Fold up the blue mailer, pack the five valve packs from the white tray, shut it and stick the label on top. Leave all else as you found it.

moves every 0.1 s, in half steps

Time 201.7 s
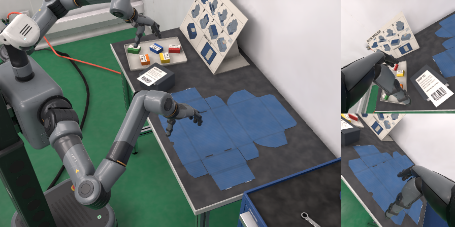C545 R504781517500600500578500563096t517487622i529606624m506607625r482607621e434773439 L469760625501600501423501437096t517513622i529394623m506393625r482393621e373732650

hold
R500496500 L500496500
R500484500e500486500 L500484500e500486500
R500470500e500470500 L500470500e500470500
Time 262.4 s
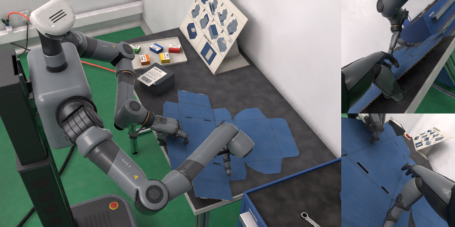C545 R543810503499600501489499599096t518464607i532630606m506628609r479631604e480760424 L500803516537593497407537508038t517491614i527417616m506456575r487460567e442767609

R456492493500504500500m500503498 L495502536499504497500
R454496493500504500500m500501499 L495502536
R453498492 L495500536501502498500
R451502491 L497500537
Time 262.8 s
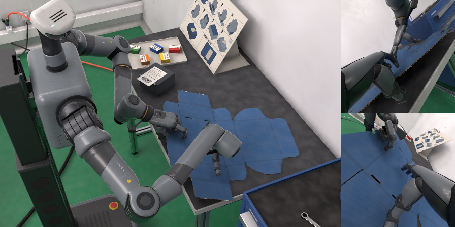C545 R533808501500600501491499600096t517463606i532630606m506631607r479631604e474758417 L499803524538592496408538510038t517491614i527417616m506456575r487460567e437765616

R454506493 L497504537
R458510494 L498506535e478484529
R472526497 L499514529e482488522
R488540496 L499522520e484498514
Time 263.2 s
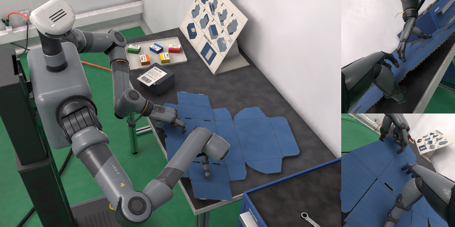C545 R525811500500600501491499600096t517463606i532630606m506631607r479631604e469757412 L498804531538592496408538510038t517491614i527417616m506456575r487460567e432762622

R496538498 L501524512e490504506
R498530499 L503518504e497504501
L502510501
R499514497m500499501
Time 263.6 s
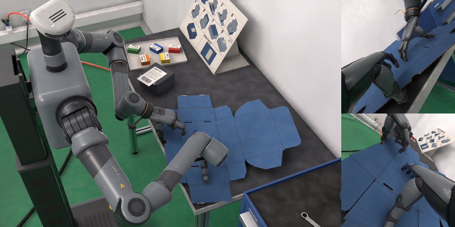C545 R524816500500600502492498600096t518463606i532630606m506632606r479631604e468759413 L498809533538592496408539510038t518491615i527417616m506456575r487460567e431763623

R499512497
Rt499500500 Lt499499500
Ri500499501m500498502
R499516497
R499518497i500498501m500497502
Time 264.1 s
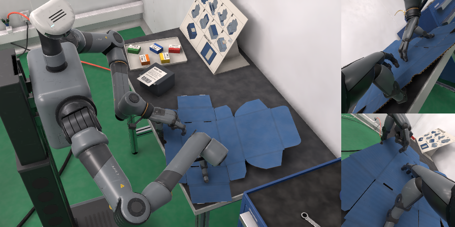C545 R524816500500600502492498600096t517463606i532630606m506632606r479631604e468760413 L498809533539592496408539510039t517492615i527417616m506456575r487460567e431763623

R499520497 Lt499498499
Rt498500500
R499518497m500497503
R499520497 Lt499498499
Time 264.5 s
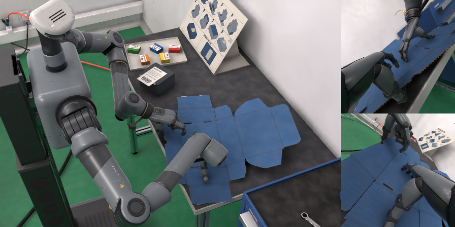C545 R524817500500600502492498600096t517463606i532629607m506632606r479631604e468760413 L498809533539592496408539510038t517491615i527417616m506456575r487460567e431763623

Rm500496503
Rt498501500i500500499m500496503 Lt499498499
hold
Ri500501500
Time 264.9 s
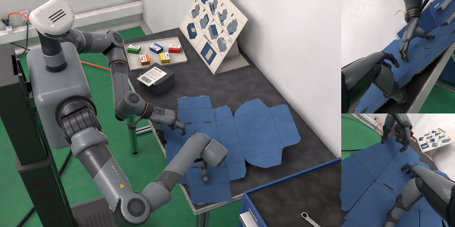C545 R524817500500600501492499600096t517463606i532629606m506632607r479631604e468760413 L498809533539592496408539510038t517491615i527417616m506456575r487460567e431763623

L503496499
R499520497m500495504 L506492501500500504500
L508488502500500509500
R499522497 L514484503501500512500
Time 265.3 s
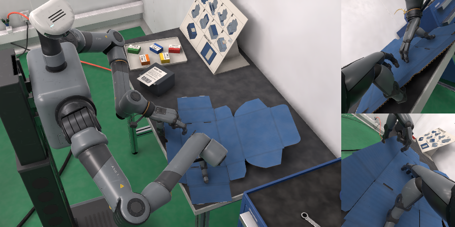C545 R524817500500600502492499600096t517463606i532630606m506632607r479631604e468760413 L499807533536593496407536510038t517491615i527417616m506456575r487460567e431762623

Rt498501501 L519480503502500514500
Rm500494504 L522478500503500517500
L527480500502500519500
L530482502502500519500
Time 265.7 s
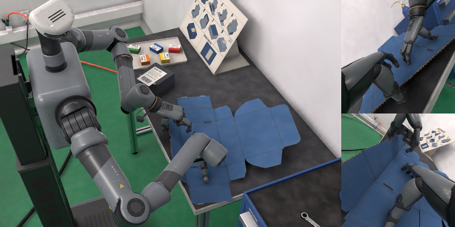C545 R524817500501600502492499600096t517463606i532630606m506632607r479631604e468760413 L503803533524597497404525510038t517491615i527417616m506456575r487460567e436758622

L532484503502500519500
L537488503503500520500e531468491
Rm500493504 L541490503503500521500t500497499e533466488
L543494504503500521500e530472486
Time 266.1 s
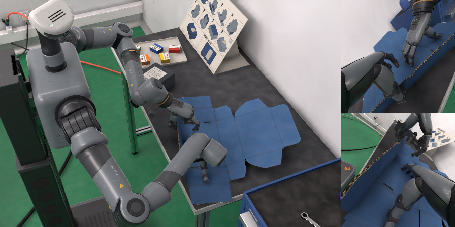C545 R524817500501600502492499600096t517463606i532630606m506632607r479631604e468760413 L510801534510599499401510510038t517491615i527417616m506456575r487460567e442752620

L543500504502500519500e528478485
R499524497 L540504505502500519500t500497498
Rt499501501m500493505 L538508506502500519500
L536512505501500516500
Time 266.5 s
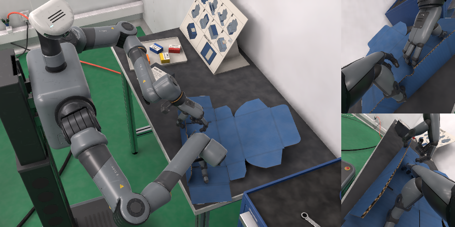C545 R524817500501600502492499600096t517463606i532630606m506632607r479631604e468760413 L516802534498600500401498511037t517490614i527417616m506456575r487460567e447748616

L533514506503500513500
Rm500492505 L527512505502500510500
L521510504501500507500t499499500
L514510503502500505500
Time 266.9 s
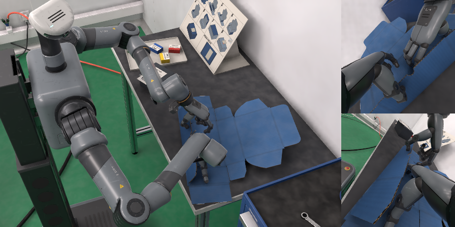C545 R524817500501600502492498600096t517463606i532630606m506632607r479631604e468760413 L520804535491600501401491511037t517490614i527417616m506456575r487460567e450747614

L512508504
Rt499502501
Rm500491505 L507506504499498502500
hold
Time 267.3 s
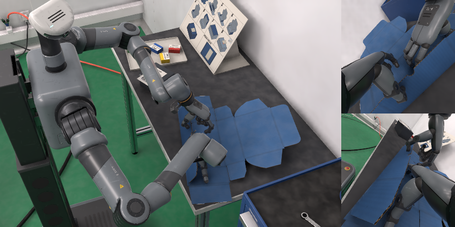C545 R524817500501600502492498600096t517463606i532630606m506632607r479631604e468760413 L520804535489599501401489510038t517490614i527417616m506456575r487460567e451747613

Lt499499500
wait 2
L499504502501500498500
Rm500491505 L493500501501500494500t498498500
Rt498502502 L484496501499500488500
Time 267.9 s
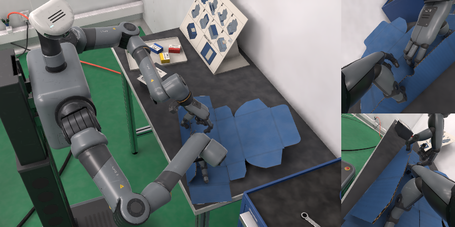C545 R524817500501600502492498600096t517463606i532630606m506632607r479631604e468760413 L519803535492600501401492510038t517491614i527417616m506456575r487460567e450747614

L478494500498500486500
L473496500499500484500
Rm500490505 L470498498499500484500
L470502498498500486500t500499500e477510520
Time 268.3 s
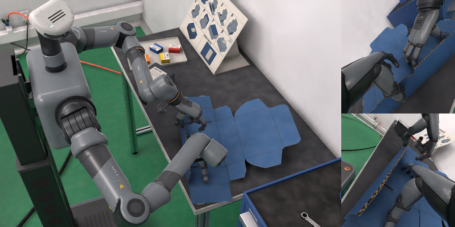C545 R524817500501600502492498600096t517463606i532630606m506632607r479631604e468760413 L514801534502600500401502511037t516490614i527417616m506456575r487460567e445750618

L471504499498500486500e478508516
L479504498499500488500
L486506497499500493500
L496506500499500497500
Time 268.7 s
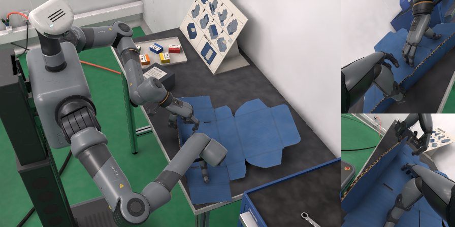C545 R524817500501600502492498600096t517463606i532630606m506631607r479631604e468760413 L508801534513599499401513510037t516490614i527417616m506456575r487460567e442752620

L502504501t501500500
L504502500500500500500
hold
Rt498503502m500490506
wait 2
L504504500
hold
Rm500489506
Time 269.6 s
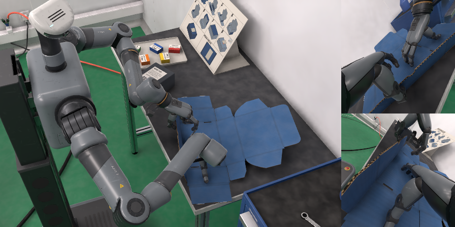C545 R524817500501600502492498600096t517463606i532630606m506632607r479631604e468760413 L508801534514599498402514510037t517490614i527417616m506456575r487460567e441752621

hold
hold
L491506500499500493500
L475510501498500486500t500502502i500499502
L453508508499500484500t500502503
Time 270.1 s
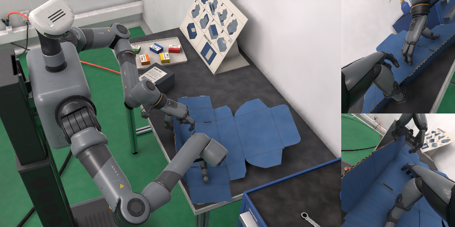C545 R524817500501600502492498600096t517463606i532630606m506631607r479631604e468760413 L504802534521598498403521510039t517491615i527416617m506456575r487460567e439754622

L444500518497500487500t500503503i500498503
Rt499503503 L462474539500504496500t500505507i500497507e455474544
R500522496 L487450556502508505500t500502504i500498503e462438553
R501510494 L504436563502508510500t500505505i500494505e460422552
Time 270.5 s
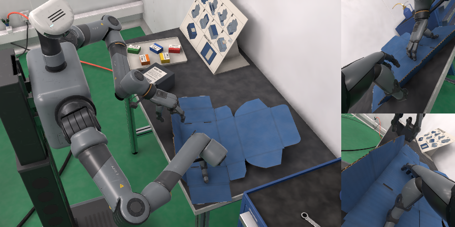C545 R524817500500600502492498600096t517463606i532630606m506631607r479631604e468760413 L496794543522597497404523514045t517495622i527413623m506456575r487460567e429749631

R504494493 L509440563501508512500t500502502i500497502e457420545
R509470491 L515464573501508512500t500507502i501493502e452426536
R514446489499500502500m500494502 L521490582503506513500t500501500i500499500
R521436486499508502500t500499498m500505497 L533504586504506511500t500506500i500495500
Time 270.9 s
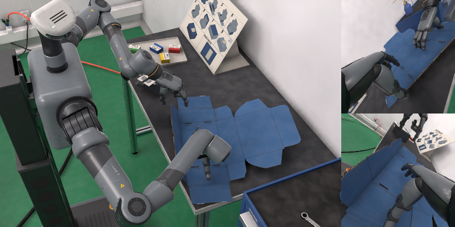C545 R527808498499600502492498600096t516465609i532630607m506621613r479631604e469757412 L500788560514599497403514519052t517500624i528407625m506456575r487460567e418734639

R526444480499516502500t501498498m500509495 L542512582502506510500
R533454470498520499500t501498498m500509496 L550518579502504510500t500509499i501493500
R538462461498522499500m500505497 L554522575502504510500t500503500i500498500
R542468456499522502500m500502499 L552532569502504510500t500506499i500494499
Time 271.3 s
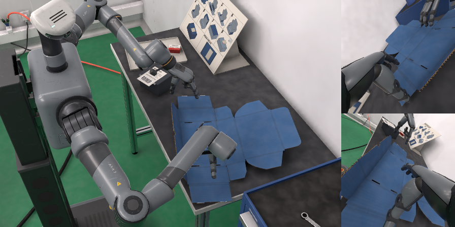C545 R534799491499600501508499600096t517464607i532630607m506631608r479631604e468752409 L511793577506600498403506523063t517508623i528401625m506456575r487460567e415728641

R543474455499520502500 L547544562503504508500t500505499i500494499e522496493
R547482452500520500500 L537564546502502505500
R548490450498518499500 L526576529
R540494457498512499500 L513574514
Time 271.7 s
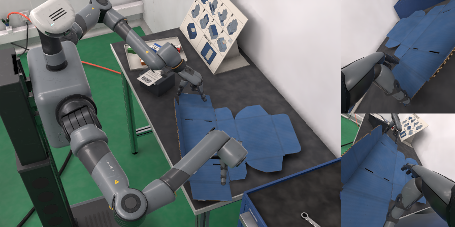C545 R544795481499600500522500598096t517463606i532630607m506631608r479631604e468748408 L518807585502600499403502525070t516513622i529396624m506456575r487460567e420731639

R529494470498508499500 L509552505
R513498484 L504528502
R503500495500502500500
R500500500
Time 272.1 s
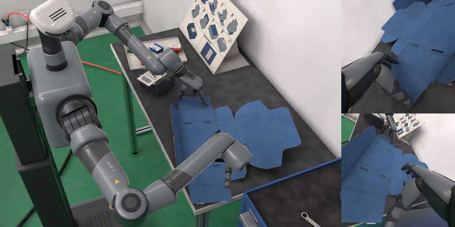C545 R547795478499600500525500597096t517463606i532630607m506631608r479631604e468747408 L519812586502600499403503524070t516513622i529396624m506456575r487460567e421736638

L498500499
L500502500
L500506500
L500512500
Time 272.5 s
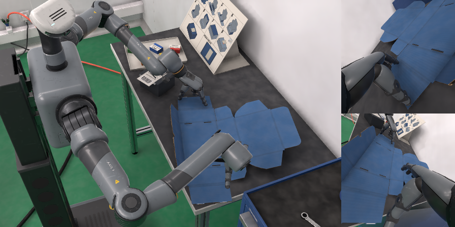C545 R547795478499600500525500597096t517463606i532630607m506631608r479631604e468747408 L519812586503600499403503524070t516513622i529396624m506456575r487460567e421736638

L500514500
L498516499
L497518501
L497520501t501499501i500497499
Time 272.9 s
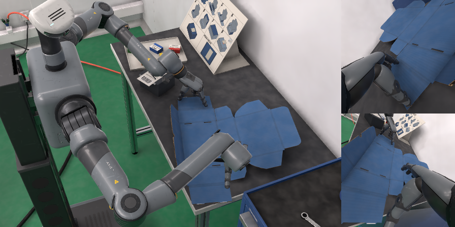C545 R547794478499600500524500597096t517463606i532630607m506631608r479631604e469747408 L519813586503600499403503524072t516514621i529396624m506456575r487460567e421737638

hold
Lt502498501
Lt502498501i500497499
Lt502498501
Lt502497501i500497499
Rt511509507i500502499m500502500 Li500497499
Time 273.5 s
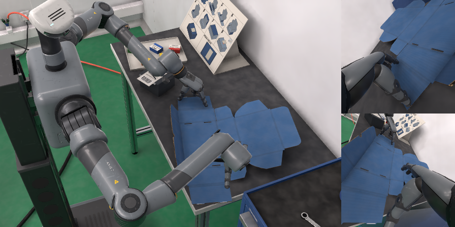C545 R547794478499600500524500597096t517464607i532630606m506631608r479631604e469747408 L519813586503600499403503524072t516514621i529395624m506456575r487460567e422737638

Rt546538510i501505496m500506501r500503499 Li500497499
Rt566576497i501509493m500515498r499507497 Li500497499
Rt550605473i501510492m500519494r499508497 Lt503497502
Rt501606458m500511496r499507497 Li500497499
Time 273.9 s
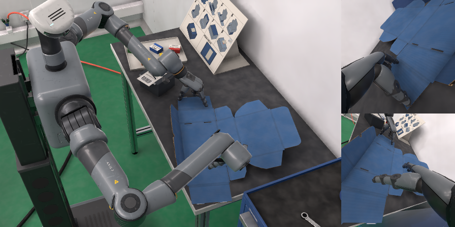C545 R547794478499600500525500597077t589551598i533640599m506650603r479639601e469747408 L519813586502600499403503524072t516514621i529395624m506456575r487460567e422737638

Rt480568468i500504497m500503499
Rt476531486m500502499 Lt503496502
Rt489508497r500502498
Rt491505499r500503498
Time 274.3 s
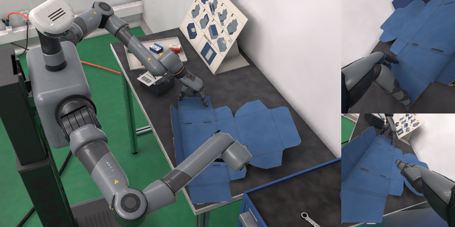C545 R547794478499600500525500597031t564600575i533643597m506653601r478642599e469747408 L519813586502600499403502525072t517514622i529394624m506456575r487460567e422737638

Rt504496503i499495505m500492507r500501500
Rt518470520i498484515m500459523r502480515
Rt512438538i497472522m500412510r507428519
Rt480415545i497471520m500406472r508403485
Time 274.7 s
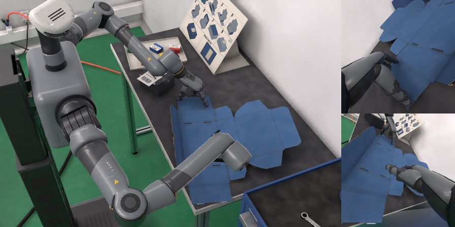C545 R547794478499600500524500597026t579562601i531623615m506586623r483596619e468747408 L519813586502600499403502525072t517514622i529394623m506456575r487460567e422737638

Rt445416532i497478513m500435454r506422456 Lt503495502
Rt449442513i499488506r502465455
Rt464469499
Rt486486497m500499494r500499493 Lt504495502i500499500
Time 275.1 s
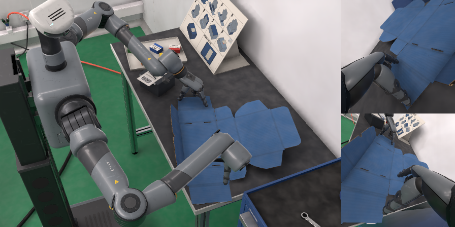C545 R547794478499600500524500597067t523491623i529605624m506544579r487539571e468747408 L519813586502600499403502525072t517513622i529394623m506456575r487460567e422737638

R504500502t492496499i500498501m500500496r500500495
R516498504498506499500r500501496 L497522501
R532498507496514500500t497504501i499495501
R553496511494522499500t499506501i500492502m500500499r500501498 L497522501
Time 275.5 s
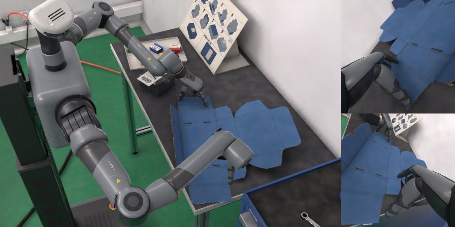C545 R551794478499600498531502595065t517490623i528600625m506544575r487540567e470747409 L519813586502600499403502525072t517513622i529394623m506456575r487460567e422737638

R568492512492528498500t499500500i500499500r500500499
R572492517492532498500t500503501i500499499 Lt504494502
R574492517492534498500t500506500i500502498r500500501
R574494517490536497500t500507500
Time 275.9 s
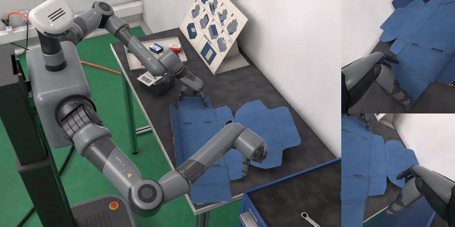C545 R566791481499600492553507584057t517496624i528595626m506544575r487540567e479749417 L519813586502600499403502525072t517514622i529394623m506456575r487460567e422737638

R570494517490536497500t500506500i500499498 Li500500499
R563496517490536497500t500504500i500494498 Li500501500
R558498514490536497500t500505498
R554500514490536497500t500505498i500494496 L497522501t504493502
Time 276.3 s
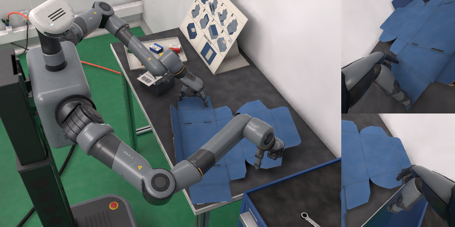C545 R579790484497599486574512566048t517503623i527589624m506544575r487541567e487749427 L519813586502600499403502525073t517514621i529394623m506456575r487460567e422737638

R547500513490536497500t500505495i500494493
R541500512489536499500t500505493i500495493 Li500502501
R537502515489536499500t500507490i500496493 Lt504492503i500504501
R533504515488536496500t500504493i500496493 Li499505501
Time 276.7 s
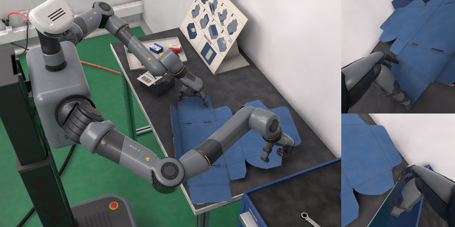C545 R587790486493598480589515543036t517510614i527582615m506544575r487541567e494749436 L519813586502600499403502525073t517514621i529395623m506456575r487460567e422737638

R529508514488534496500t500504493i500496493 Lt503491503i499506502
R524520514486534497500t500503498i500499500 Li499507502
R520532514483532498500t500507499i500495500m500500499r500500498 Li499509502
R517544515482532500500t500502498i500498498m500500501r500499500 Lt503490503i499510502
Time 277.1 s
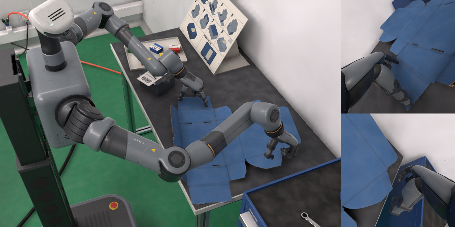C545 R592794489488595472597517518029t517516611i527577612m506544574r487541566e498749447 L519813586503600499403503525072t517515621i529396623m506456575r487460567e422737638

R514550512483530498500t500502499i500497498m500499500r500500499 Li499511503
R506558510488522496500t500506499i500494498m500500497r500500498 Li499512503
R497560505495514497500t500499499i500501499m500500501r500500501 Li499514503
R481542502m500500501r500500501 L495524502t504488504
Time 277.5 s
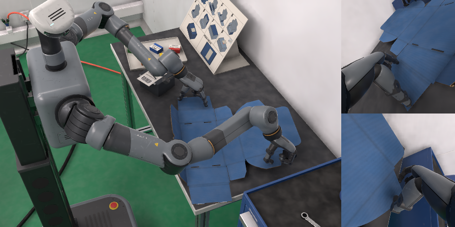C545 R592806490485593468599517502025t518518609i527575609m506544574r487540566e499753457 L519813586503600499403503525072t517515621i529397624m506456575r487460567e422737638

R473518500 Li499513503
R480506499
R495504502500500500500e497498487 Lt504487504
hold
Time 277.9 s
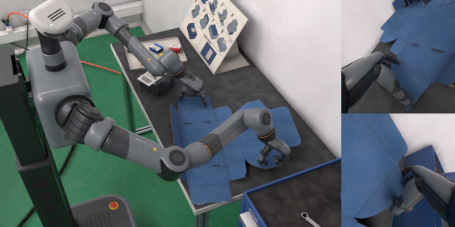C545 R588807490485593468599516502029t517515608i527577609m506544575r487540567e497755452 L519813586503600499403503525071t517514621i529398625m506456575r487460567e422737638

R504502502
Lt504487504
hold
R502498501 Lt504486504
R499488502502500501500
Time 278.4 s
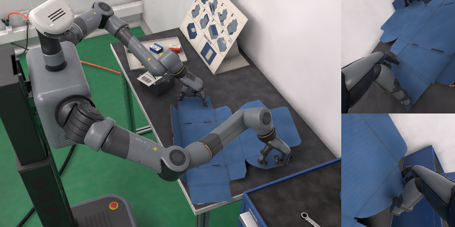C545 R588806490485594468599516502029t517515608i527577609m506544575r487540567e497754452 L519813586503600499403503525070t517514621i529398625m506456575r487460567e422737638

R495478502504498502500
R488464501504494505500
R483454498505490507500
R479452496508484511500 Lt504485504
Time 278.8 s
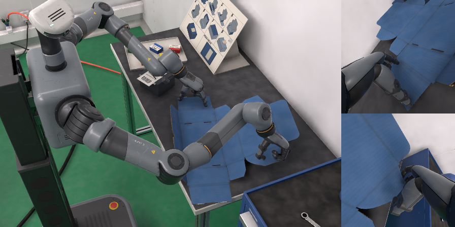C545 R584797490484594471598519508029t517515608i527578609m506544575r487540567e497752447 L519813586503600499403503525070t517514622i529398625m506456575r487460567e422737638

R479452494509480513500
R477450493511478514500 Lt503485504
R477452493512474515500
R478460491512470515500
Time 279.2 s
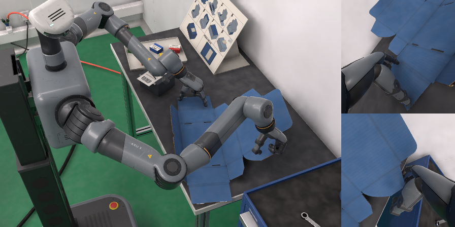C545 R578786488479595475592527528029t517515608i527578609m506544575r487540567e495749440 L519813586503600499403503525070t517514622i529398625m506456575r487460567e422737638

R479468492512470515500
R481474493512470513500
R481476493512468513500 Lt504485504
R481480493512468513500i500498500 Lt504484504
